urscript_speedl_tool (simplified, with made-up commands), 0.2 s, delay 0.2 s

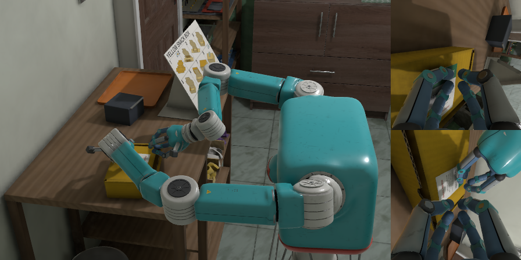R -145 843 1340, -83 49 27, -18 -68 71, 13, tips 0 -13 123, 13 0 123, 0 13 123, -14 0 123. L -247 871 1352, -3 63 78, -72 -55 41, 14, tips 0 14 123, 13 0 123, 0 -14 124, -14 0 123. Base. Camera 953, -1 51 86, 100 2 0

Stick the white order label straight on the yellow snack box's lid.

right: speedl(in_tool([-0.122, 0.145, -0.055, 0.45, 0.13, -0.29]), a=5)
right: rq_move(227)
right: set_thumb([0.000, 0.000, 0.000])
right: set_index([0.000, 0.000, 0.000])
right: set_middle([0.000, 0.000, 0.000])
right: set_ring([0.000, 0.000, 0.000])
left: speedl(in_tool([-0.013, -0.006, -0.004, 0.00, 0.00, 0.00]), a=5)
left: rq_move(186)
left: set_thumb([0.000, 0.000, 0.000])
left: set_index([0.000, 0.000, 0.000])
left: set_middle([0.000, 0.000, 0.000])
left: set_ring([0.000, 0.000, 0.000])
set_base([0.000, 0.000, 0.00])
